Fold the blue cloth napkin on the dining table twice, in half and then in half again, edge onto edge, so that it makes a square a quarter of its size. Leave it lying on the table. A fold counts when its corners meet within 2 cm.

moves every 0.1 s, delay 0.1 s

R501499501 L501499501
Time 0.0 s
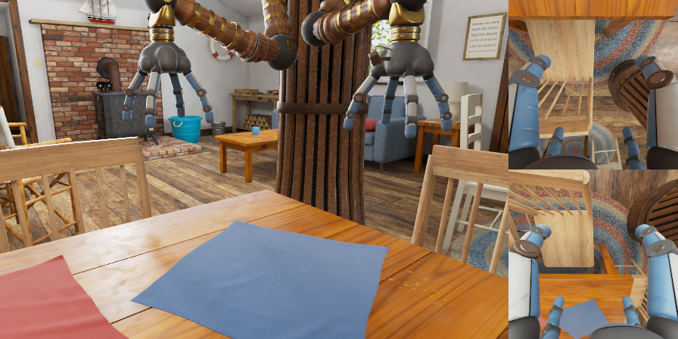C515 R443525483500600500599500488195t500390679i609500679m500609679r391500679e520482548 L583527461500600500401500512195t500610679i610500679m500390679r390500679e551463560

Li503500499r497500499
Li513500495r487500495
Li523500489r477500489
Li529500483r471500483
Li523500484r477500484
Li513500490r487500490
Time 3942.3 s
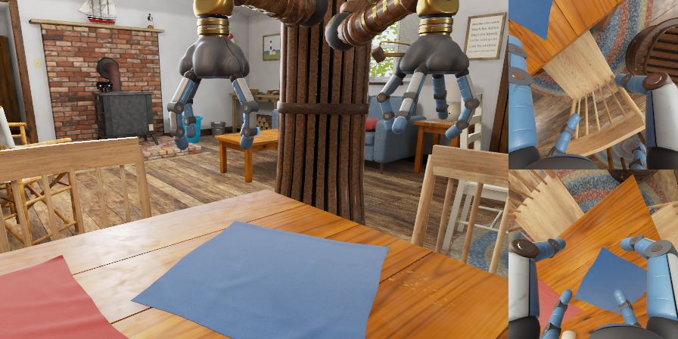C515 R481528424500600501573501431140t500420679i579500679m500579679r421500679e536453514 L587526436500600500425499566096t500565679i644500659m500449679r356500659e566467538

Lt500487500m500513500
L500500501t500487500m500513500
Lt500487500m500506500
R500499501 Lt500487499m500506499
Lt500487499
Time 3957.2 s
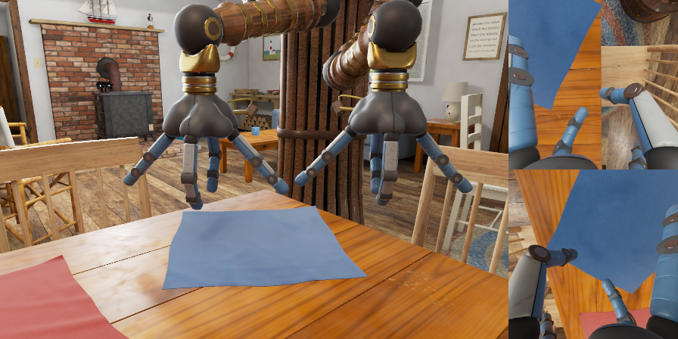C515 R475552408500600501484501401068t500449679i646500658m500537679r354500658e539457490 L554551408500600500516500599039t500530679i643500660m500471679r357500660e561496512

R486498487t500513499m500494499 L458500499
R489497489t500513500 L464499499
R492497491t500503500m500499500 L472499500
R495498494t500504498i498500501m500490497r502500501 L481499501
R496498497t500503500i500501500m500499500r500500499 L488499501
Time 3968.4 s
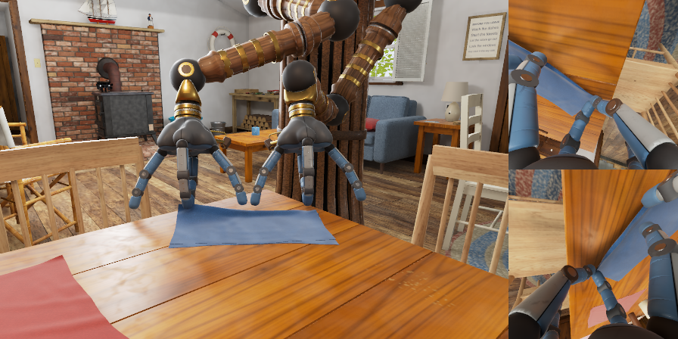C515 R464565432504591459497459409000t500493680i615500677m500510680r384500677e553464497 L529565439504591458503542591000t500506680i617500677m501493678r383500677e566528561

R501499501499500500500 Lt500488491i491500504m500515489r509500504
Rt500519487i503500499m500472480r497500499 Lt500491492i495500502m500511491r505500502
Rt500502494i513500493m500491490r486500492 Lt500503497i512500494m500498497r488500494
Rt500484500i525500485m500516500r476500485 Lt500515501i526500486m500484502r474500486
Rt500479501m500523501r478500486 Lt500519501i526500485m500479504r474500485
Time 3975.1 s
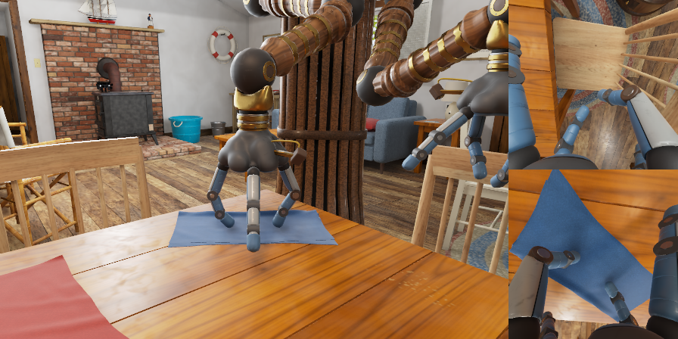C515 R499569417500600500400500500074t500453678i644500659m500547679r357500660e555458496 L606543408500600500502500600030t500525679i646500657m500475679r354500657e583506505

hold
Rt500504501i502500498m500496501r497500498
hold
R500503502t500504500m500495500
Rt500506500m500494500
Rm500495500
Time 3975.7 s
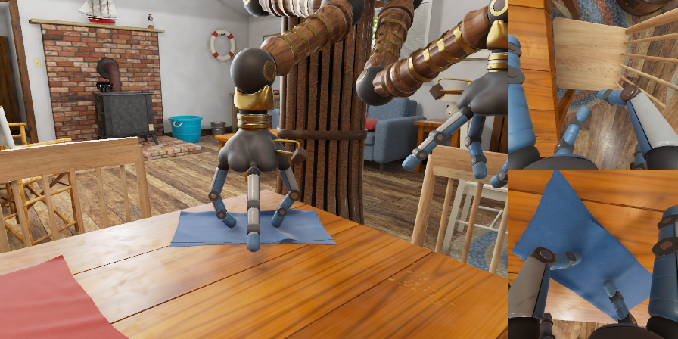C515 R499569417500600500400500500067t500457679i643500660m500543679r354500658e554458496 L606543408500600500502500600030t500525679i646500657m500475679r354500657e583506505

R499503502t500505500m500495500
Rt500505500m500495500
Rt500505500m500496500
Rt500504500m500496500
Rt500504500m500496500
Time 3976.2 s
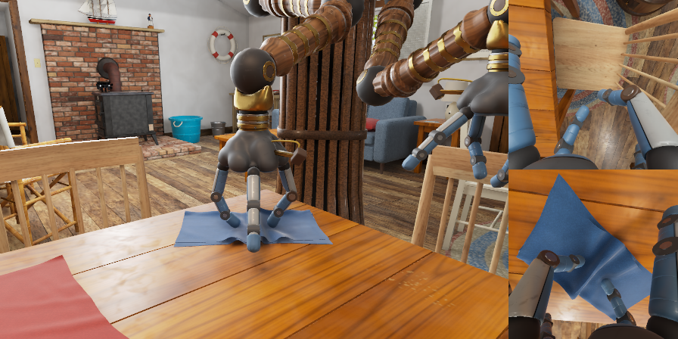C515 R499569417500600500400500500050t500465678i643500660m500536678r354500657e554458496 L606543408500600500502500600030t500525679i646500657m500475679r354500657e583506505

Rt500504501
Rt500504501m500497501
R499503502t500504501m500497501
Rt500505500m500496500
Rt500505500m500496500
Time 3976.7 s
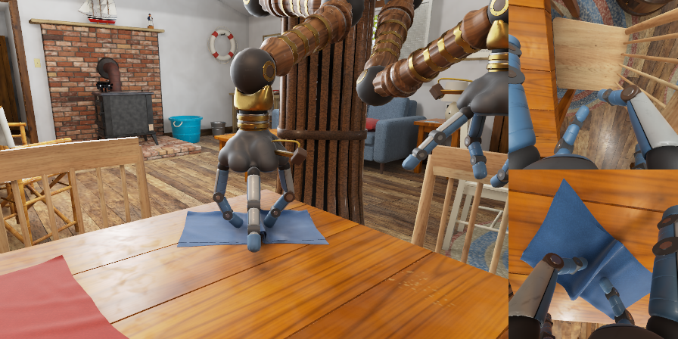C515 R500569417501600500400501500038t500472679i643500660m500530679r354500657e554458496 L606543408500600500502500600030t500525679i646500657m500475679r354500657e583506505

Rt500504500m500496500
Rt500504501m500496501
Rt500503501m500497501
Rt500503501m500496501
R499504503t500504500m500496500
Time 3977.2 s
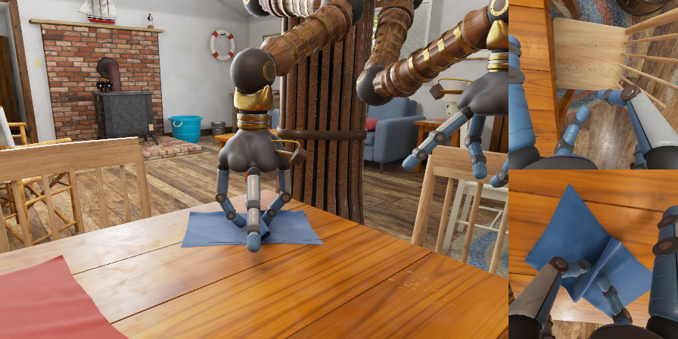C515 R499569417500600500400500500024t500480679i643500660m500524679r354500657e554458496 L606543408500600500502500600030t500525679i646500657m500475679r354500657e583506505

Rt500504500m500496500
R499503502t500504501m500496501
R499503502t500503501m500497501
Rt500503501m500496501
Rt500504500m500496500
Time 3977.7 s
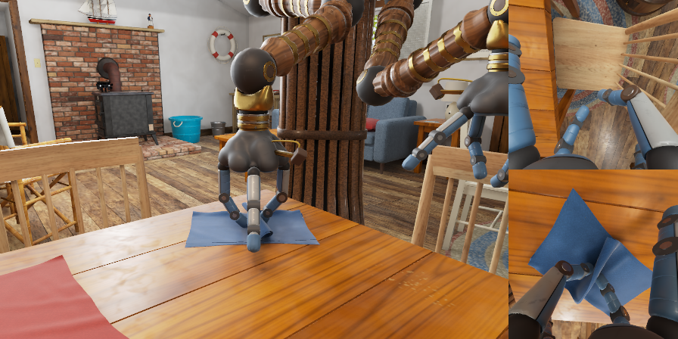C515 R499569417500600500400500500009t500488678i643500660m500517678r354500657e554458496 L606543408500600500502500600030t500525679i646500657m500475679r354500657e583506505

Rt500504501m500496501
Rt500504501m500496501
Rt500503501m500496501
Rt500502499m500497499
R499504502t500506497i501500499m500491496r503500503
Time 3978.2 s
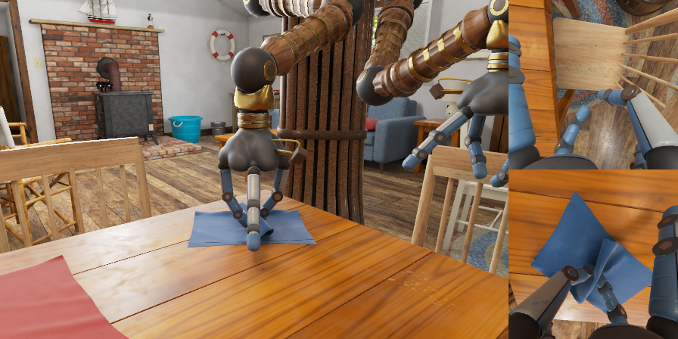C515 R499568417500600500400500500000t500493680i643500660m500512680r354500657e554458496 L606543408500600500502500600030t500525679i646500657m500475679r354500657e583506505

R499503502t500510495i497500502m500487493r508500506
Rt500511494i493500506m500486492
Ri492500506r508500506
Rt500510494i494500504r508500506
Ri495500503r508500505
Ri493500504r508500505
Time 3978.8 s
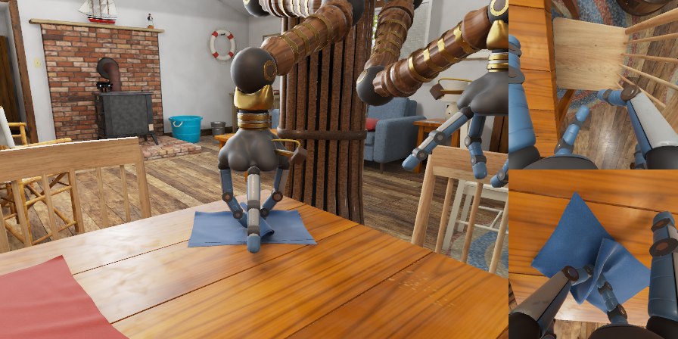C515 R499568417500600500400500500000t500493680i634500668m500513680r363500665e555458496 L606543408500600500502500600030t500525679i646500657m500475679r354500657e583506505

Ri492500505r508500505
Ri492500505r508500505
Ri493500504r508500504
R499496501t500515492i498500501m500479488r507500504
R499490502t500521486m500470480r503500502
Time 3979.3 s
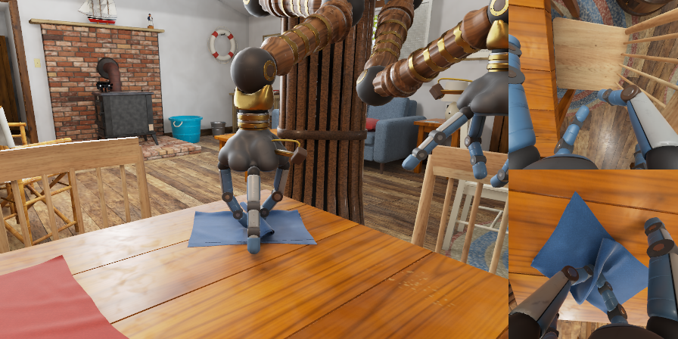C515 R499568417500600500400500500000t500493680i623500674m500512680r377500673e555458496 L606543408500600500502500600030t500525679i646500657m500475679r354500657e583506505

R499483502t500523484i499500500m500467477r503500502
R500477502t500523484r503500501
R500475502i497500501r503500501
R500478501i496500501r502500501e499488497
R499484501i496500502
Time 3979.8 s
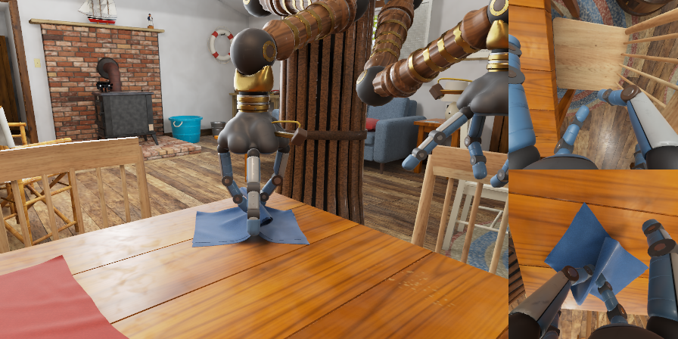C515 R499559417500600500400500500000t500493680i620500675m500512680r383500676e558453497 L606543408500600500502500600030t500525679i646500657m500475679r354500657e583506505

R500491500r501500501
hold
hold
Ri499500500
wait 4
Re492491494
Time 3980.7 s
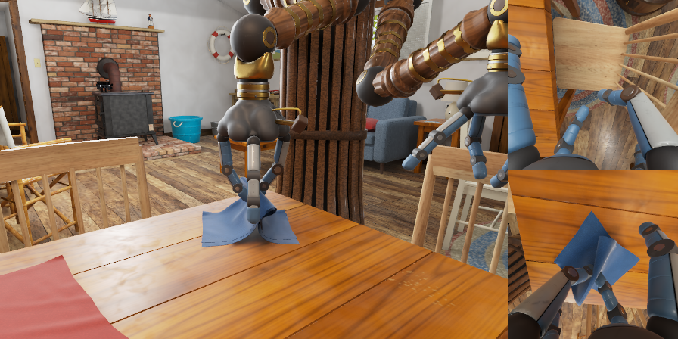C515 R499555417500600500400500500000t500493680i615500677m500512680r384500677e558450497 L606543408500600500502500600030t500525679i646500657m500475679r354500657e583506505

Re490481492
R499499501e488477492
Re487480492
R500498501e486480492
Re485482492
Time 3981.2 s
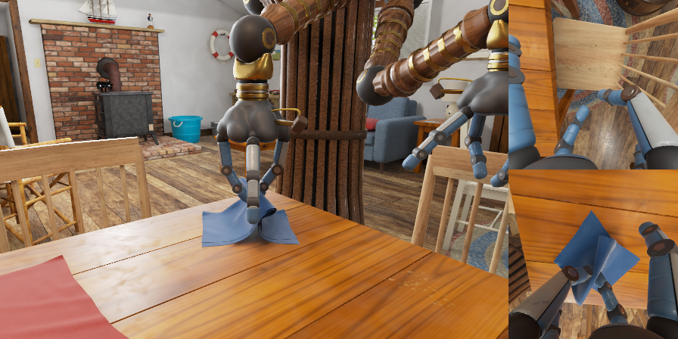C515 R499555417500600500400500500000t500493680i615500677m500512680r384500677e555439494 L606543408500600500502500600030t500525679i646500657m500475679r354500657e583506505

Re485484492
R496495501e486488494 Le501498498
R490488501e488491495
R482482501e487492495
R476476501e485492494
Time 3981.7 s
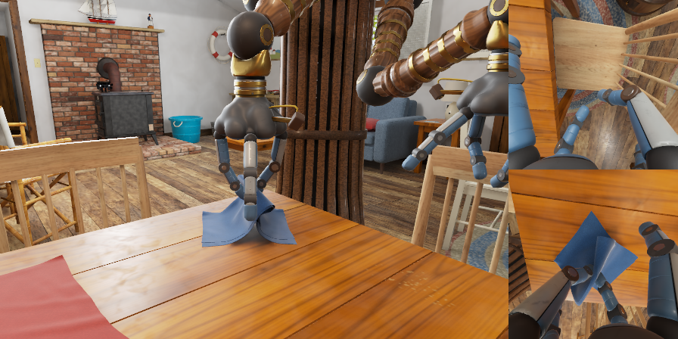C515 R497553417500600500400500500000t500493680i615500677m500512680r384500677e549429491 L606543408500600500502500600030t500525679i646500657m500475679r354500657e583506505

R473474501e483490494
R474472500
R475472500
R478471501
R484477501500500501500
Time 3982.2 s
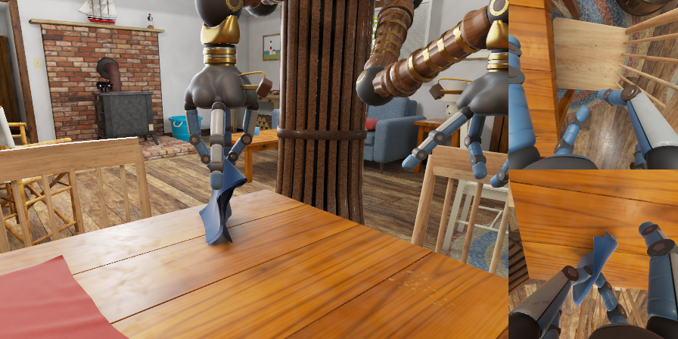C515 R484539416500600500400500500000t500493680i615500677m500512680r384500677e543421489 L606543408500600500502500600030t500525679i646500657m500475679r354500657e583506505

R495487501500500502500e498498500
R508501501500500505500e508505502
R520514501500500507500e521517506
R528522502500500509500e531527510
R530524502500500511500e534531513
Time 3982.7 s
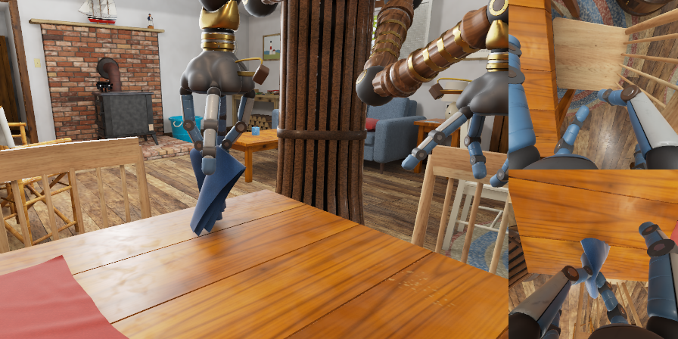C515 R482534416495600500400495500000t500493680i615500677m500512680r384500677e547420491 L606543408500600500502500600030t500525679i646500657m500475679r354500657e583506505

R530523502500500513500e535535515 Le501498498
R530524502499500513500e534538518
R530524502499500513500e531539520
R530525502499500514500e526544519
R529524502499499514500e522546519
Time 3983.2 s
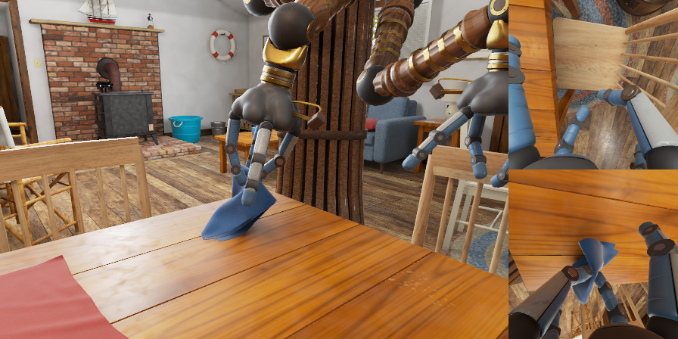C515 R499549417472596500404472500000t500493680i615500677m500512680r384500677e566437500 L606543408500600500502500600030t500525679i646500657m500475679r354500657e583506505

R529524502499499513500e517546520
R527522502499500511500e509541515
R524520502500500509500e502534511
R518516502500500506500e498526506
R512511501499499504500e498518505
